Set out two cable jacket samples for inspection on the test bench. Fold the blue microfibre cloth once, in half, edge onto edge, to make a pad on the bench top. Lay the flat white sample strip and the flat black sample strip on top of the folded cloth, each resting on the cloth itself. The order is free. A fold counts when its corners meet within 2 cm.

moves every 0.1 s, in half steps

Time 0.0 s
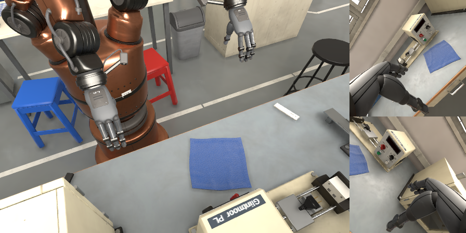C550 R460604328500600499538499407081t513490603i518589604m503590605r489590602e412512400 L542596394500600500463500593080t513510603i518411604m503411605r489410602e492506464

Rt500501500i500499500m500499500r500499500 Lt500499500i500501500m500501500r500501500
R510508505t500512501i500488501m500488500r500488500 L502510493500504500500t500489501i500512501m500512500r500512500
R524520513t500511501i500486501 L504524481500510500500i500514501
R541536520500502500500t500514501i500487501m500488500r500489500 L508542467500518500500t500486501i500513501m500512500r500512500
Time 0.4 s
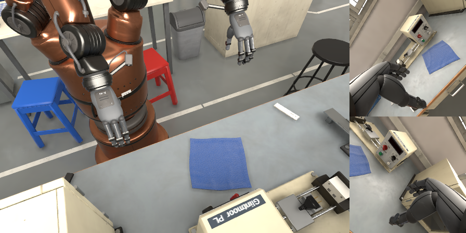C550 R464607330500600499538499407066t513500604i518577605m503579605r489579602e414514401 L543599391500600500468500595066t513501604i518423605m503421605r489421602e495508462

R554548527t500512500i500489500m500488500r500489500 L509556455499524498500t500488500i500511500m500512500r500512500
R563554531497502500500t500512500i500489500m500488500r500488500 L511564448497526500500t500488500i500511500m500512500r500512500
R567554533t500511500i500490500m500488500r500488500 L512566446497528500500t500489500i500510500m500512500r500512500
R565556534499502498500t500504500i500499500m500499500r500494500 L512568446497528500500t500496500i500501500m500501500r500506500
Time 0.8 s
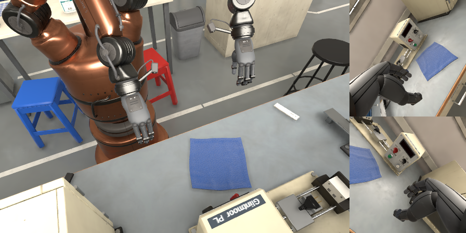C550 R478619337500600498536499407039t513513605i518564606m503565605r490566602e429523407 L545614380499600499488501599039t513487605i518436606m503435605r490435602e508517453

R565558534499502498500t501515498i500493499m500496499r500494500 L510566447499528498500t501485498i500507499m500504499r500505500
R565558534t500503500i500496500m500495500 L509568445500528500500t500497500i500504500m500504500r500503500
R564556532499502498500t500502500i500496500m500495500 L512566446499528498500t500497500i500504500r500503500
R565556534t500503500i500497500m500499500 L512566446497528500500t500496500i500504500m500502500
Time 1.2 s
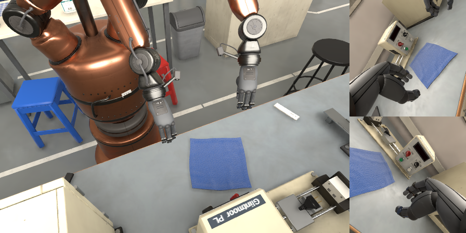C550 R493631344501600498535498406030t513519604i518561606m503561605r490562602e442535412 L548629367500600498509502600030t513481604i518440606m503438605r490438602e519532443

R565556534499502498500t500499500i500500499m500499500 L512568446497528500500t500501500i500500499m500501500
R562554534i500501500 L510566447499528498500i500499500m500501500
R560552531498502501500i500501500 L508560451499526498500i500498500
R550544526 L508550459499522498500
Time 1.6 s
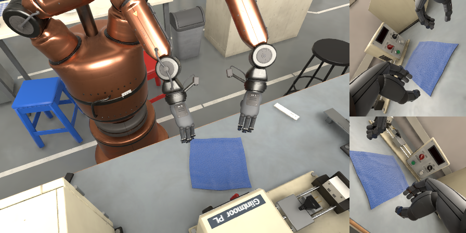C550 R506643351500600497534497406030t513518604i518561605m503561605r490561602e450550417 L550643356499600497530503595030t513482604i518439605m504439605r490439602e525550432

R538532520499500498500 L505538469498516501500
R520518512 L504520483500508500500
L500506494
hold
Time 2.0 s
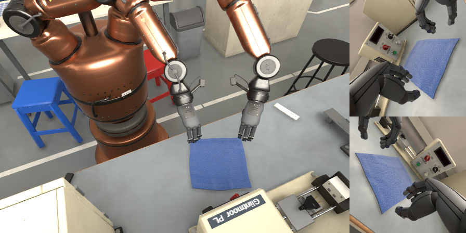C550 R510647353501600497534496406030t513518604i518560605m503561605r490561602e452557418 L551647353499600497535503594030t513482604i518439605m504439605r490439602e526558428

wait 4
R500498500
hold
hold
R500502500 L498502501
R503516500 L496516501
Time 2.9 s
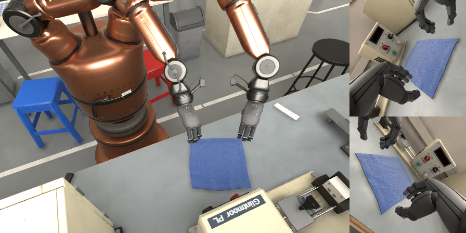C550 R510647353501600497534496406030t513518604i518560605m503561605r490561602e452557418 L551647353499600497535503594030t513482604i518439605m504439605r490439602e526558428

R508534501500502500500 L494534502500502500500
R510546499 L494546502
R509548498 L494548502
R504542499 L494542502
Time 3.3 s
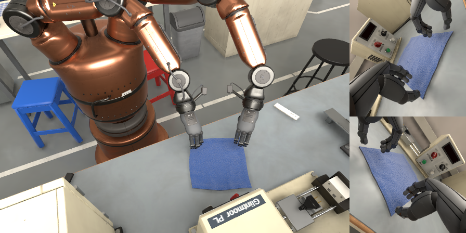C550 R512657352501600497533496406030t513518604i518560605m503561605r490561602e454565417 L549657354499600497536503593030t513482604i518439605m504439605r490439602e527564427

R501534502 L496534501
R500526500 L500526500
R500522500 L500522500
R500514500 L498512501
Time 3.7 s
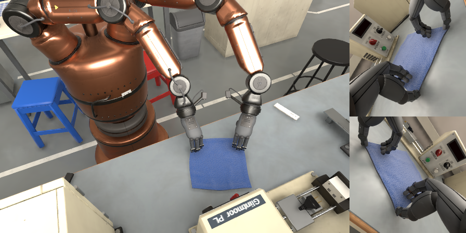C550 R513661352502600496533496406030t512518604i518560605m503561605r490561602e455570417 L549662354499600497536503593030t513482604i518440605m504440605r490439602e528570426

hold
L501508502
Ri500501500
Rt501504500i500496500m500495500r500495500 Lt500496500i500504500m500505500r500505500
R497506500 L500506500
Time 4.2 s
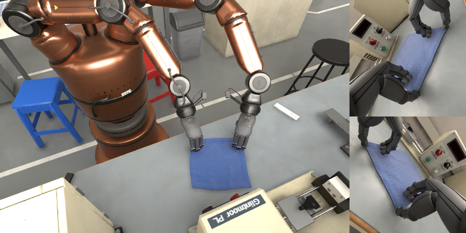C550 R513661353502600497533496406027t512519604i518559605m503558605r490559602e455571416 L549662354499600497536503593027t512481604i518441605m504442605r490441602e528570427

R497502500i500496500m500495500r500494500 L500504500t500496500i500504500r500505500
Rt500504500i500495500m500495500r500494500 Lt500496500i500504500m500505500r500505500
Rm500495500r500494500 Li500504500r500505500
Rt500503500i500495500m500495500r500494500 Lt500497500i500504500m500505500r500505500
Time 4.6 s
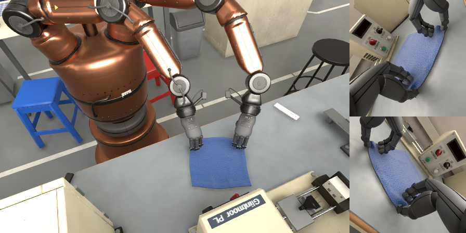C550 R513661352502600497533496406018t512523604i518554605m503553605r490552602e455570417 L549662353499600497536503593018t512477604i518446605m504447605r490447602e528570426

Rt500504500i500495500m500495500r500494500 Lt500497500i500504500m500505500r500506500
Ri500495500m500495500r500494500 Lt500496500i500504500m500505500r500506500
Rt500504500i500495500m500495500r500494500 L503504503500500500500i500504500m500505500r500506500
Rt500504500i500494500m500495500r500494500 Lt500496500i500505500m500505500r500506500
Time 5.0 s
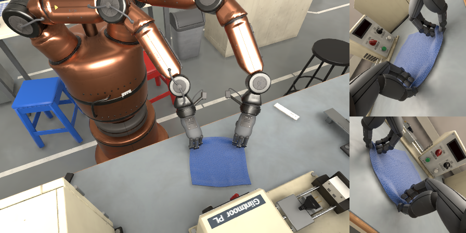C550 R513661352502600496533496406009t512527604i518549606m504548606r489545603e455570417 L549662353499600497536504593009t512473604i518450605m504452605r489454603e528570427

Ri500494500m500494500r500494500 Lt500496500i500505500m500505500r500506500
Rt500504500i500493499m500494499r500494499 Lt500496500i500505500m500505500r500506500
Rt500505500i500493498m500494499 Lt500496500i500505500m500506500r500505499
Rt500506500i500493498m500494499 Lt500495500i500506499m500506499
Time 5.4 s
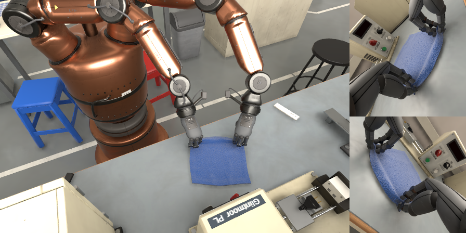C550 R513661352502600496533496406003t512528605i518544606m503543606r489538602e455570417 L549662353499600496536504593003t512471605i518455606m504456606r489461602e528570427

R496502501t500503499i499496499m500497499 L503502503t501494500i500506499m500501499
R496488501t501510497i499494498m500496498 L503490503i500506499
R498472504t502517494i498490496m500494497 L502474506t501496499i500504499m500503499
R500464516t502522492i498488495m501493496 L500464516t501489496i499506497m500506498
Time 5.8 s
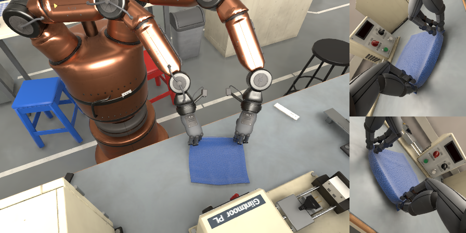C550 R513657353502600497533496406002t512528605i518543606m503542606r489538602e455567417 L549658354499600497536503593001t513470606i519456606m504456606r489462602e528567427

R498466528 L500462528t501483493i498510496m500507497
R498470541 L501470541t502478492i498512495m500507497
R499478545 L502478546t502479492
R498484541 L502484543
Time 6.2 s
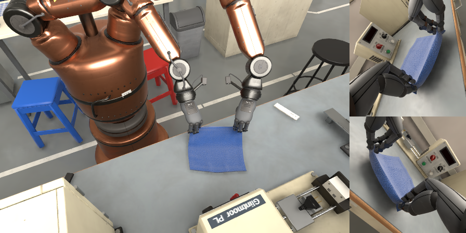C550 R513652362502600496533496406002t511529605i514543605m504542606r489538602e454561424 L549653363499600497536503593000t512469605i518456606m503458606r489462602e529559434

R499490533 L501488533
R499494517 L500492518
hold
hold
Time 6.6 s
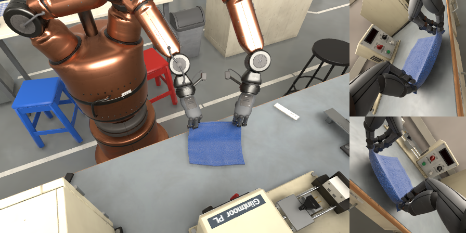C550 R513651365501600497533496406002t511529605i514543606m504542606r489538602e454559428 L549652366499600497536503593000t512469605i518456606m503458606r489462602e529556438

hold
hold
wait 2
R497494481 L499494480
R496490461 L499490459
